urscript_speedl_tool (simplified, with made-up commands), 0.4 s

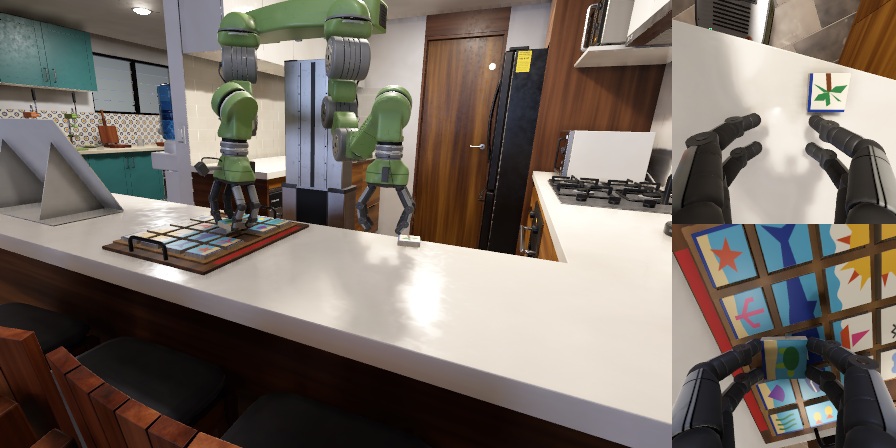R -231 215 810, -6 100 1, -77 -5 63, 46, tips 19 -31 146, 18 32 147, -18 32 146, -18 -31 146. L 114 213 794, -1 100 0, 97 1 -24, 53, tips 18 35 146, 18 -34 146, -18 -34 146, -18 34 147. Base. Camera 1225, 1 26 97, 100 -2 0

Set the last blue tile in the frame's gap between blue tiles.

right: speedl(in_tool([-0.024, -0.057, -0.002, -0.12, 0.06, -0.48]), a=5)
right: rq_move(192)
right: set_thumb([0.000, 0.000, 0.000])
right: set_index([0.000, 0.000, 0.000])
right: set_middle([0.000, 0.000, 0.000])
right: set_ring([0.000, 0.000, 0.000])
left: speedl(in_tool([0.093, 0.119, 0.008, 0.00, -0.02, -0.04]), a=5)
left: rq_move(148)
left: set_thumb([0.000, 0.000, 0.000])
left: set_index([0.000, 0.000, 0.000])
left: set_middle([0.000, 0.000, 0.000])
left: set_ring([0.000, 0.000, 0.000])
set_base([0.000, 0.000, 0.000])
